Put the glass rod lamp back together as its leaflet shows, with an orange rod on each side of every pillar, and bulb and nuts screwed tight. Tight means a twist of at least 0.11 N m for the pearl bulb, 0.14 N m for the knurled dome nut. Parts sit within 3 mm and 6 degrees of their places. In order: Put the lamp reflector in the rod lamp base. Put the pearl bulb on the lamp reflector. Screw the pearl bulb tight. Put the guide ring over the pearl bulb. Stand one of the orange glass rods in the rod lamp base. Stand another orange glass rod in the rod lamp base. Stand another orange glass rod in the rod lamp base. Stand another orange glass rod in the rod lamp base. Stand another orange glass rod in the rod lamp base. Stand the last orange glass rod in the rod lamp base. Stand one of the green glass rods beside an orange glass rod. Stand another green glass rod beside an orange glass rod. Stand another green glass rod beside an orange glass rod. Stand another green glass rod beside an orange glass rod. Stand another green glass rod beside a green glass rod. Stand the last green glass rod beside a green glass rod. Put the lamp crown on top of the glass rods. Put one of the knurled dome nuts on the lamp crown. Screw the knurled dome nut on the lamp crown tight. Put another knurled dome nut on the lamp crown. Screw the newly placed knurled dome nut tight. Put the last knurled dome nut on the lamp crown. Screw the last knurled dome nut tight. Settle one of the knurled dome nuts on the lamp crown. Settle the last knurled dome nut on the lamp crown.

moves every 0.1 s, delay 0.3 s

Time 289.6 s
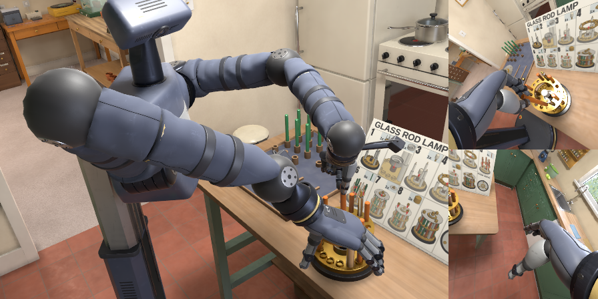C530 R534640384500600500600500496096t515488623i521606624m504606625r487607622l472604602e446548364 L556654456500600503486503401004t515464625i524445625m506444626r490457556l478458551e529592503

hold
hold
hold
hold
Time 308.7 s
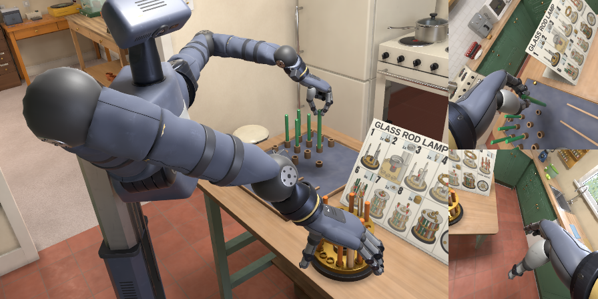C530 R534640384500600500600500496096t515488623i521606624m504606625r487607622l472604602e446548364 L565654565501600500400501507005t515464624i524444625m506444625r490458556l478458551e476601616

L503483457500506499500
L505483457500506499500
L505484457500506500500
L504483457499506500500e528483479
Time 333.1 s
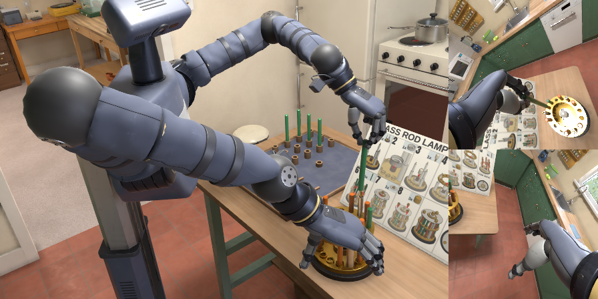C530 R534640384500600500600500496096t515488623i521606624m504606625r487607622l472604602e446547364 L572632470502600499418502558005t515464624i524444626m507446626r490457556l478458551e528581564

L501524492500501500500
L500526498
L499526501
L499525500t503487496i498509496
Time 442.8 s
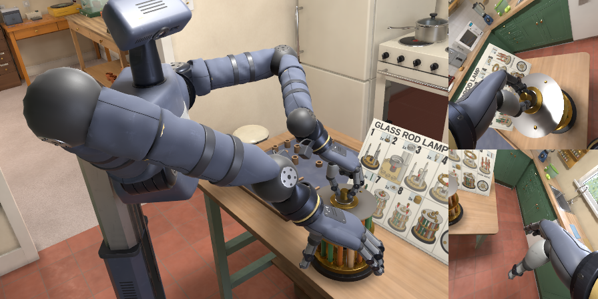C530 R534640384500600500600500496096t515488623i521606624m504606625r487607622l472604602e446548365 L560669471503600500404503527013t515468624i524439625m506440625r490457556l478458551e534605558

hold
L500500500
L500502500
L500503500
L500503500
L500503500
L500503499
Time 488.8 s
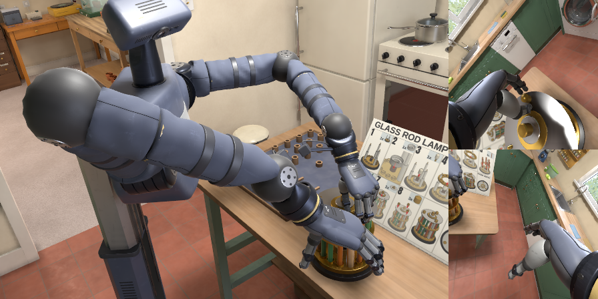C530 R534640384500600500600500496096t515488623i521606624m504606625r487607622l472604602e446548364 L562674455500600500467500594029t515476624i524431625m506431625r490459562l478461557e535608553

hold
hold
L500500500500497500500l501500501
L499500500500495500500
L499500501500492500500
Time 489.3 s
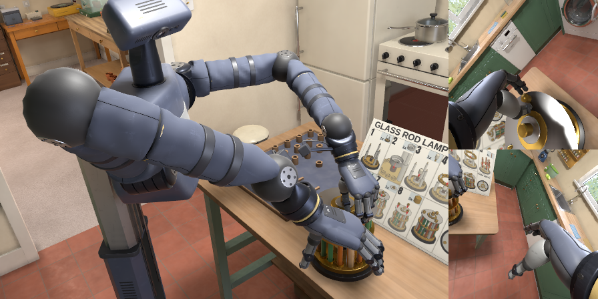C530 R534640384500600500600500496096t515488623i521606624m504606625r487607622l472604602e446548364 L562674455500600500467500594029t515476624i524431625m507431625r490460566l478461559e535608553

L500499501500489500500
L500499500500487500500
L500500500500485500500
L500500500500483500500
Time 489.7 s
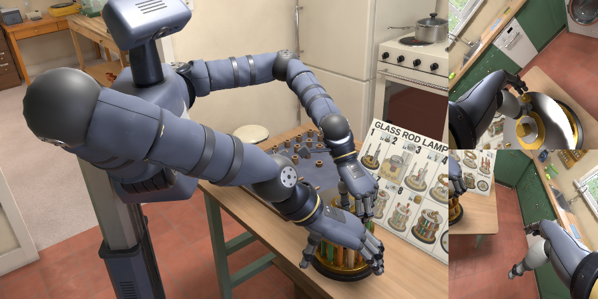C530 R534640384500600500600500496096t515488623i521606624m504606625r487607622l472604602e446548364 L562674455500600500458500591029t515476624i524431625m507431625r490460566l479461560e535607553

L499500500500482500500
L500500500500482500500
L500499499500482500500
L500499500500482500500
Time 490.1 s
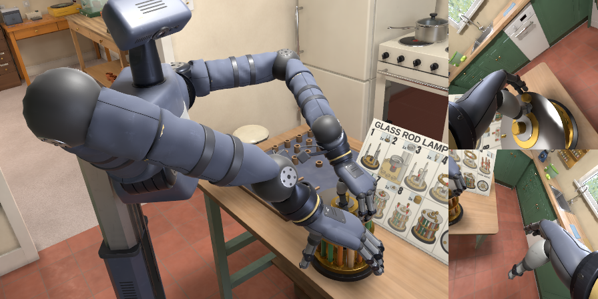C530 R534640384500600500600500496096t515488623i521606624m504606625r487607622l472604602e446548364 L562674455500600500438500578029t515476624i524431625m507431625r490460566l479461560e535607552

L500500500500483500500
L500501500500483500500
L500501501500482500500
L500500501501482500500
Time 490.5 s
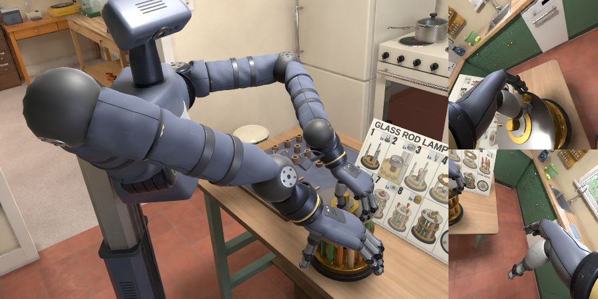C530 R534640384500600500600500496096t515488623i521606624m504606625r487607622l472604602e446548364 L562674455500600499419500559029t515476624i524431625m507431625r490460566l479461560e536608548

L499499500501482500500
L500499500500482500500
L500500500500483500500
L500500500500483500500
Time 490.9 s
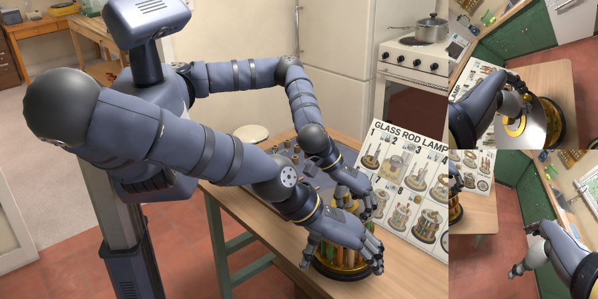C530 R534640384500600500600500496096t515488623i521606624m504606625r487607622l472604602e446548365 L562674455500600500406500535029t515476624i524431625m507431625r490460566l479461560e536609543

L500500500501482500500
L499500500501482500500
L499500500500483500500
L500500500500483500500
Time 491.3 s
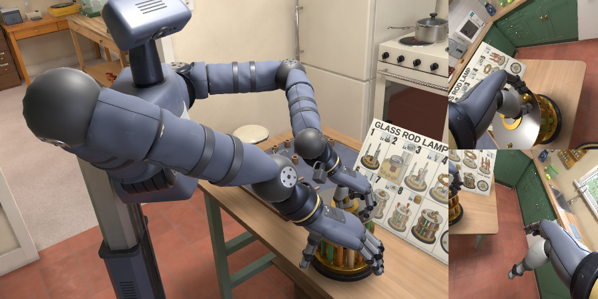C530 R534640384500600500600500496096t515488623i521606624m504606625r487607622l472604602e446548365 L562674455500600499400500509029t515476624i524431625m507431625r490460566l479461560e537611536

L500500500500482500500
L500500500500482500500
L500501500501483500500e497508484
L500500500501483500500
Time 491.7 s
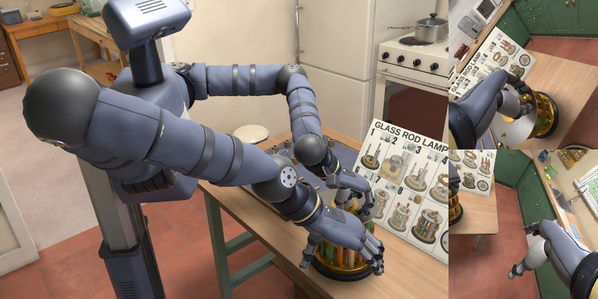C530 R534640384500600500600500496096t515488623i521606624m504606625r487607622l472604602e446548365 L562674455500600500401500485029t515476624i524431625m507431625r490460566l479461560e536612531

L500500500500482500500
L500499500500482500500
L500499500500482500500
L500500500500483500500
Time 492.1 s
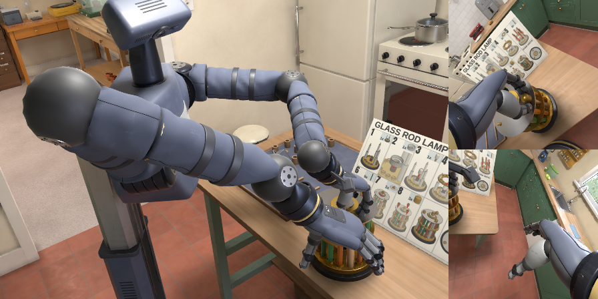C530 R534640384500600500600500496096t515488623i521606624m504606625r487607622l472604602e446548364 L562674455500600500409500460029t515476624i524431625m507431625r490460566l479461560e535614525

L499500500500483500500
L499500501500483500500
L500500501500484500500e495507488
L501500500500486500500
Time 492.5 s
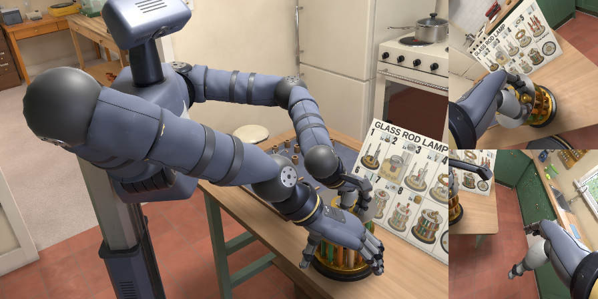C530 R534640384500600500600500496096t515488623i521606624m504606625r487607622l472604602e446548364 L562674455500600500425500434029t515476624i524431625m507431625r490460566l479461560e534617517

L501501500500489500500
L500501500500492500500
L499500500501495500500
hold
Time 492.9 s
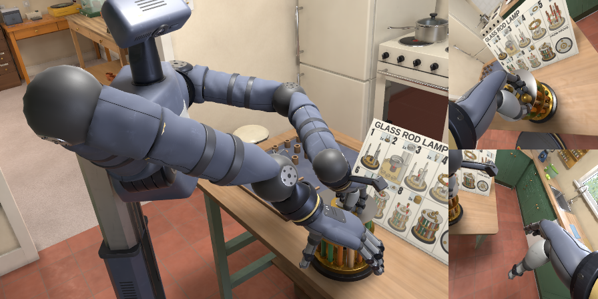C530 R534640384500600500600500496096t515488623i521606624m504606625r487607622l472604602e446547364 L562674455500600499442500419029t515476624i524431625m507431625r490460566l479461560e532619512

L500500501500499500500
hold
hold
Lt500496500i500503500m500504500
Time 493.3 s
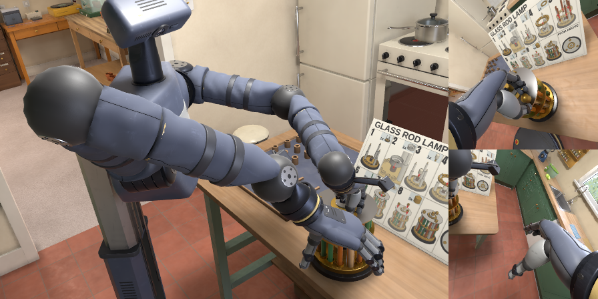C530 R534640384500600500600500496096t515488623i521606624m504606625r487607622l472604602e446547364 L562674455500600500447500415029t515476624i524431625m507431625r490460566l479461560e531619511

Lt500495500i500504500m500505500
Lt500495500i500504500m500505500
Lt500495500i500504500m500505500
Lt500501500i500504500m500505500
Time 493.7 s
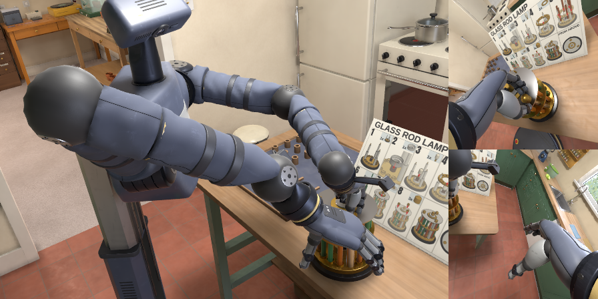C530 R534640384500600500600500496096t515488623i521606624m504606625r487607622l472604602e446547364 L562674455500600500448500415028t515475624i524432625m507432625r490460566l479461560e531619511

Lt500501500i500504500m500505500
Li500504500m500505500
L500500500i500505500m500500499
Li500505500
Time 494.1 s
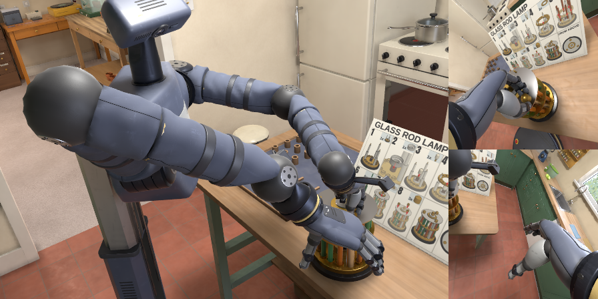C530 R534640384500600500600500496096t515488623i521606624m504606625r487607622l472604602e446547364 L562674455500600500448500415019t515472625i524438625m507439626r490460566l479461560e531619511

Li500505500
Lt500494499i499501499m499503499
Lt501489497i499503498m499506498r500500498l500500498
Lt501488497i499504498r500500497
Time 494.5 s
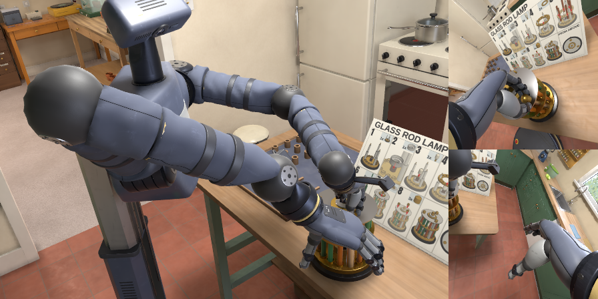C530 R534640384500600500600500496096t515488623i521606624m504606625r487607622l472604602e446547364 L562674455500600500448500415017t515473625i524442626m507439625r490460566l479461560e531619511

L500500500500501500500t501487497i499506498m500506498l500500497
L500499500500503500500r500500497
L500499500500505500500t501489497r500500497l501500498
L500499500500508500500t500489497m500507498l501499498
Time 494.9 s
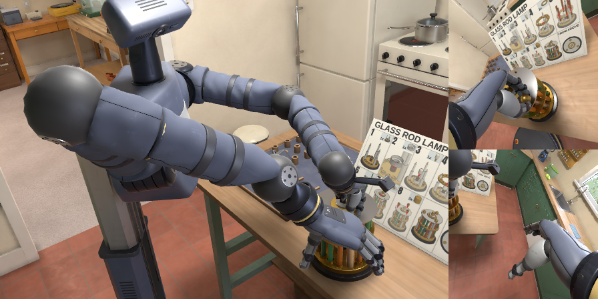C530 R534640384500600500600500496096t515488623i521606624m504606625r487607622l472604602e446547364 L562674455500600500447500415014t515470624i524442625m506441625r490460564l479461558e531619511

L500499500500511500500r500500497l501499498
L500499500500513500500
L500499500500516500500r500499497l500500498
L500499501499517500500
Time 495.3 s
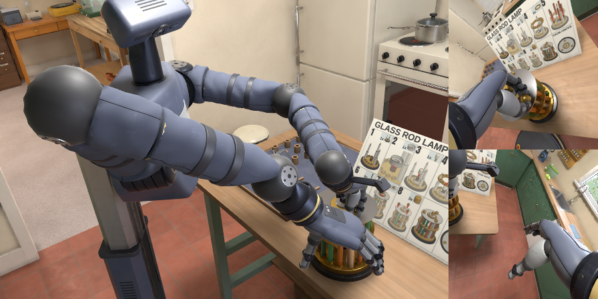C530 R534640384500600500600500496096t515488623i521606624m504606625r487607622l472604602e446547364 L562674455500600500438500422014t515470624i524442625m506441625r490460561l479460555e532618513

L500500501499517500500r500499497l500500498
L500500501500518500500e504498515
L500500500500518500500
L500500500500517500500m499506497r499499499l500499499
